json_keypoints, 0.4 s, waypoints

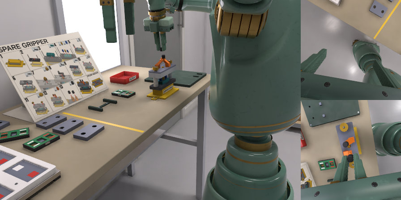R 366 -183 196, -5 -17 -98, -96 27 0, 14. L 338 334 323, 0 0 -100, 0 -100 0, 110. Base. Camera 109 935 400, 25 -90 -35, -97 -26 -4
{"right": {"points": [372.0, -162.5, 314.2, 382.9, -187.3, 196.1, 350.1, -178.0, 196.0]}, "left": {"points": [337.8, 334.3, 442.9, 337.8, 269.3, 322.9, 337.7, 399.3, 322.9]}, "base": [0.0, 0.0, 0.000]}

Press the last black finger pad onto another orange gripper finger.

{"right": {"points": [373.6, -163.0, 304.5, 381.4, -187.0, 186.3, 354.4, -179.3, 186.4]}, "left": {"points": [337.8, 334.3, 442.9, 337.9, 269.3, 322.9, 337.8, 399.3, 322.9]}}
